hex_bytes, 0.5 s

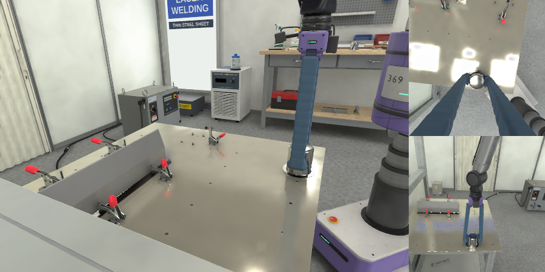R 249 303 607, 0 100 0, 45 0 89, 62. Camera 354, -1 37 93, 100 3 0

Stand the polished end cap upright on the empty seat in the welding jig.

8CB831611800800800CD4
